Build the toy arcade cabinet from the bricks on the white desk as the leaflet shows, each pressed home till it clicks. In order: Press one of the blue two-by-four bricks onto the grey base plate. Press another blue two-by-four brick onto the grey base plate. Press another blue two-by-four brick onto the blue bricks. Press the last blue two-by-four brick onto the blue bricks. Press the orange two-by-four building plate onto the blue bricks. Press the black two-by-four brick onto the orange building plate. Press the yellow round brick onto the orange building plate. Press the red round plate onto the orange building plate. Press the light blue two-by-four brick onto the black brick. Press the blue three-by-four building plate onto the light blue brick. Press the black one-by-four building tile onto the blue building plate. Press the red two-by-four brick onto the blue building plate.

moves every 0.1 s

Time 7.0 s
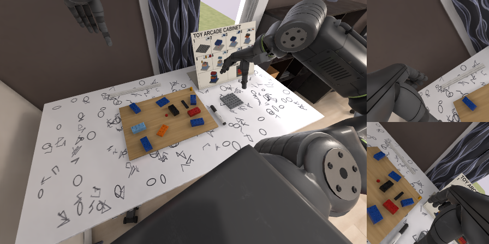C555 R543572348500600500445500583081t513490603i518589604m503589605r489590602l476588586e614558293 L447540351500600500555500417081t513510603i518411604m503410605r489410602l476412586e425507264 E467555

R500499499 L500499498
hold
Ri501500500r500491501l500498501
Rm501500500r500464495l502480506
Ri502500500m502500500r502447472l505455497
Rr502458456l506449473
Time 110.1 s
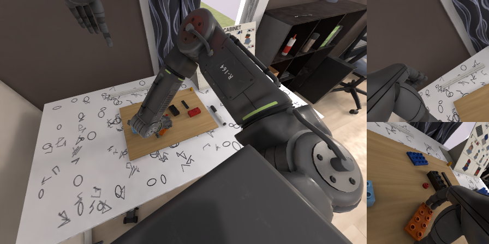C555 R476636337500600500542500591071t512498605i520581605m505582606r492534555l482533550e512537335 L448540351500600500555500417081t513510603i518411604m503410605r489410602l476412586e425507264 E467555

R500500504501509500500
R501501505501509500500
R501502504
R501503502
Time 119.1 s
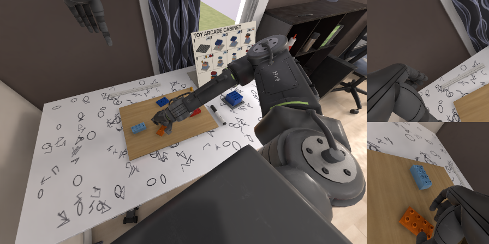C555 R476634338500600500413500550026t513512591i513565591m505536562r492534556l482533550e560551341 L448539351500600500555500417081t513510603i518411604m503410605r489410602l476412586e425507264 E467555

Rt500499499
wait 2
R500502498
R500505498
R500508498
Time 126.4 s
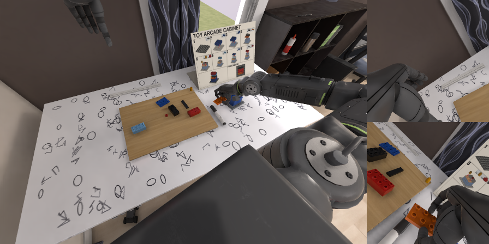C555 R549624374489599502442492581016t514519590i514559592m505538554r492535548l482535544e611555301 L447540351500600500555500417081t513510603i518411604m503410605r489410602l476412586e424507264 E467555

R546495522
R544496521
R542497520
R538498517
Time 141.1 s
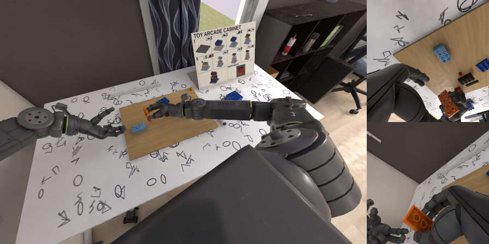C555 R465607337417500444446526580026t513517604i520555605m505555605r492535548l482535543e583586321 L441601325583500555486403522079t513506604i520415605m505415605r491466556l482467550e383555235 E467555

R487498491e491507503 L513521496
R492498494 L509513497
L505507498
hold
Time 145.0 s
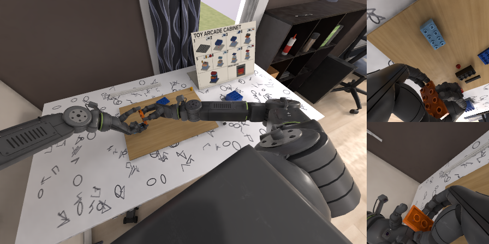C555 R461607335417500445447526580026t512517604i519555605m505556605r491536547l482535543e581587322 L460606333583500555486403521069t513501604i520420605m505419605r491466556l482467550e390558249 E467555

Lt500494500i500505500m500505500
Lt500494500i500505500m500505500
Lt500494500i500499500m500501500
Li500502500m500502500
Lt500487500i500507501m500507500r500500498l501500499
Lt501478498i499512500m500512499l501500498
Lt501476498i499513500m500512499r500500497
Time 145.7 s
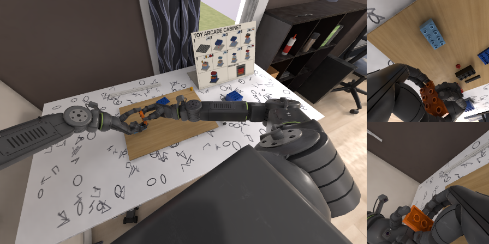C555 R461607335417500445447526580026t512517604i519555605m505556605r491536547l482535543e581587322 L460606333583500555486403521059t513495604i520424606m505424605r491466554l482467548e390558249 E467555

Lt501476497m500513498l501500498
Lr500500498l501500498
Lr500500498
Lr500500498l500500498
hold
Rt501512498i500494499m500494498 Lr500500498l500500498
Rt501500500i500499500m500499500
Rt500499500i500501500m500501500
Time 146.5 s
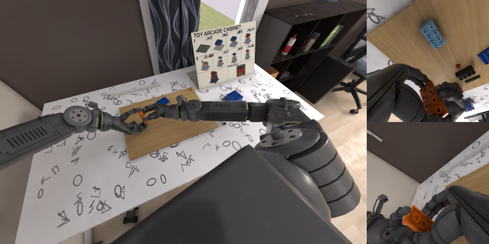C555 R461607335417500445447526580029t513515604i519556606m505556606r491536547l482535543e581587322 L460606333583500555486403521058t513495604i520424605m505424605r492467549l482467544e390558249 E467555

Rt500499500i499502500m500502500 Lr500499498l500499499
Rt500499500i500502500m500502500
Rt500498500i500503500m500503500
Rt500493500i500509500m500510500r500499503l500500501
Rt500492500i500512500m500512500l501498503
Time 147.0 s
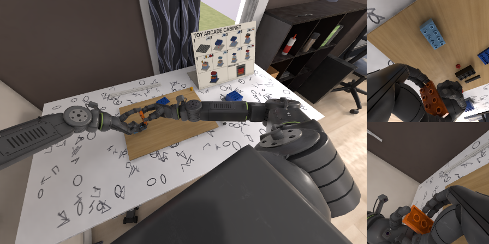C555 R461607335417500445447526580041t513510605i519564606m505564606r491535548l482535544e581587322 L460606333583500555486403521058t513495604i520424605m505424605r492466548l482466543e390558249 E467555

Rt500495500i501510500r500498506l501498504
Rr500500503l500499502
Rr500500503l500500501
Rl500500501
Rt500501500r500500502
Rl500500501
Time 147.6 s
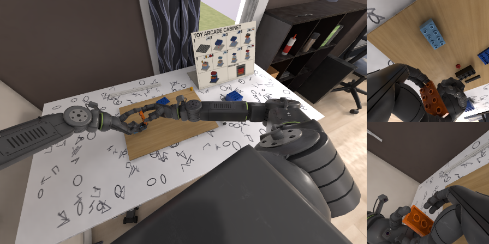C555 R461607335417500445447526580051t512507604i520571606m505571606r491535554l482533548e581587322 L460606333583500555486403521058t513495604i520424605m505424605r492466548l482466543e390558249 E467555

Rr500500501l500500501
Rl500500501 Lt502476497r500499499l500499499
Rr500499501l500500501
Rl500500501
Rl500500501
R503499502
R508499505
R517500510 L496500499502504504500e502494504
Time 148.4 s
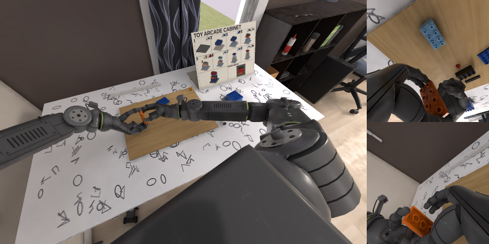C555 R462607335417500445447526580051t513507604i520571606m505571606r491534555l482533550e582587321 L460606333583500555486403521058t513495604i520424605m505424605r492465547l482465542e390558249 E467555

R524500514e514502488 L492500500503508508500
R529499518502500498500e516498488 L490499501505511513500
R530499520504499495500 L490499502506513515500
R525497517506499492500e513483500 L491498502507514516500
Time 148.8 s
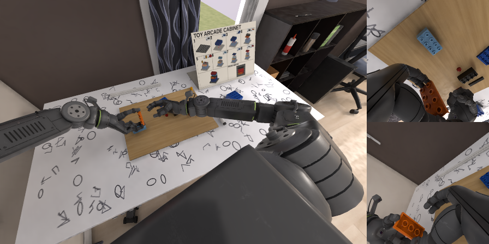C555 R471607341417503445447526581051t513508604i520571606m505571606r491534555l482533550e587586318 L457607333588508546499402518058t513495604i520424605m505424605r492465547l482465542e391554251 E467555

R519497512508499490500 L491498501507514516500
R514496508509499489500 L492498501506514516500
R512496507509498489500 L492498501506514517500
R511497506509498489500 L493499501506514517500
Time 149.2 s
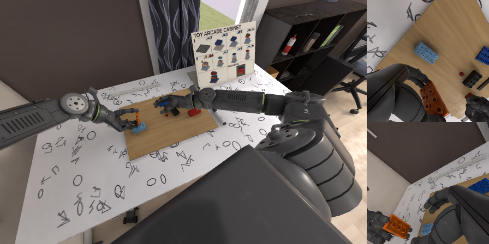C555 R476606345419518444449524582051t513508604i520571606m505571606r491534555l482533550e590577320 L454607333592522532520402509058t513495604i520424605m505424605r492465547l482465542e393549254 E467555

R510498506509498489500 L494499501507514517500
R510498505509499489500 L494498501507514516500
R510497506509499488500 L494498500507514516500
R509497505509499488500 L494499500506514516500
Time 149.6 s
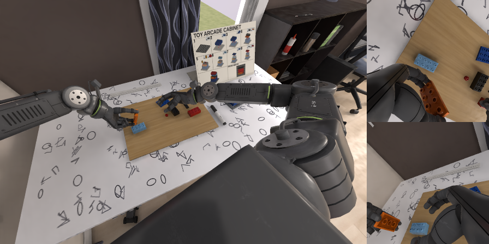C555 R480607347423533446450522584051t513508604i520571606m505571606r491534555l482533550e592569322 L452607333591537519539408496058t513495604i520424605m505424605r492465547l482465542e395545256 E467555

R508496505509499488500 L495500501506514516500
R508496505509499489500 L496500501506514516500
R507495506509499489500 L497501502507514516500
R507495505509498489500 L497501502507514517500
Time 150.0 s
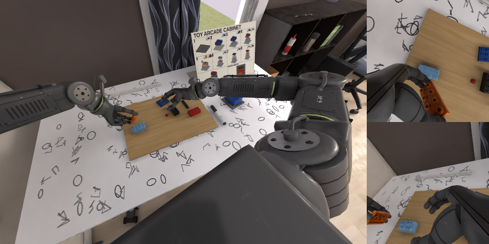C555 R483606350429548449452520586051t513508604i520571606m505571606r491534555l482533550e592564323 L450608334585553508553417483058t513495604i520424605m505424605r492465547l482465542e398541259 E467555

R506496505509498488500 L497501502507514517500e513485510
R506496504510499488500e499493502 L497502501506514517500
R507497504510499488500 L497502501506514516500
R507496504509499489500 L498502501506514516500
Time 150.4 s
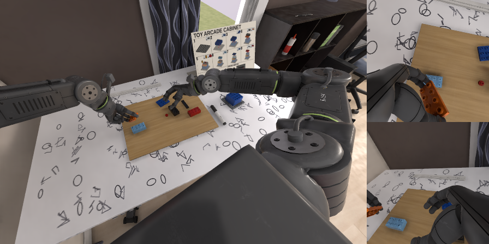C555 R485606352437563454453517587051t513507604i520571606m505571606r491534555l482533550e593562323 L449609334574568499564430467058t513495604i520424605m505424605r492465547l482465542e402536262 E467555

R506497504509499489500 L499503500507515516500
R506496504509499489500 L500503501507515516500e510495507
R506496504509499488500 L500503502507514516500e507501506
R506496503509498488500 L499504502507514516500e505505505
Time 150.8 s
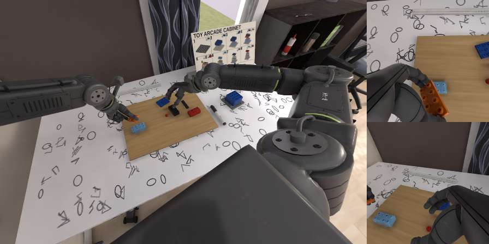C555 R488605354447575460454514588051t513508604i520571606m505571606r491534555l482533550e592560324 L448611335559580494568446451058t513495604i520424605m505424605r492465547l482465542e405533264 E467555

R505496503509498488500 L499503502507514516500e504507505
R505497503509498489500 L499504501507514516500e503508505
R505497504509499489500 L499504501506514516500e503509505
R506497504509499489500 L500505500506514516500
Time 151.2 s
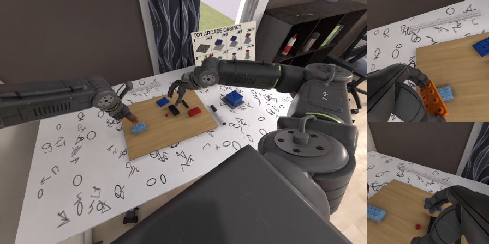C555 R490604356458585468454511588051t513508604i520571606m505571606r491534555l482533550e591560325 L447613336542590492568463437058t513495604i520424605m505424605r492465547l482465542e406535265 E467555

R506497503509499488500 L500504501507514517500e504506505
R507497503509499488500 L500504501507514516500e504507505
R507497504509499489500 L500505501507514516500
R507498504509499489500 L499506501507514516500e503509504
